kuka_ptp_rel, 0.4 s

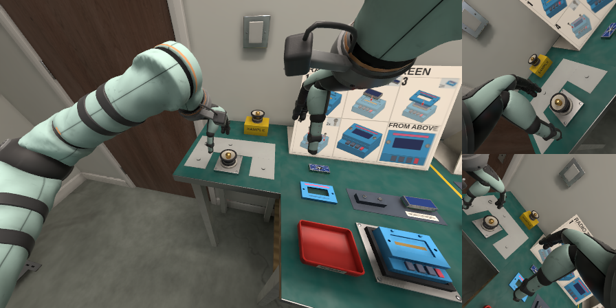R joints 136 66 -75 117 -123 111 -134, 471 -87 242, 0 0 -100, 100 0 0, 81, tips 13 -10 103, 18 89 104, 3 89 105. L joints 96 54 -45 110 105 -114 93, 555 84 150, 1 0 -100, -96 29 -1, 72, tips 12 3 105, 20 -82 106, 6 -82 106. Torso joints 130. Camera 236 10 390, 74 10 -67, 10 -99 -3

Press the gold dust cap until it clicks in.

R: PTP_REL {A1 -0.06, A2 -0.03, A3 -0.03, A4 -0.10, A5 -0.02, A6 -0.06, A7 -0.05}
L: PTP_REL {A1 2.25, A2 3.73, A3 -0.03, A4 4.48, A5 4.97, A6 -1.18, A7 3.62}
L: GRIP(79.9)
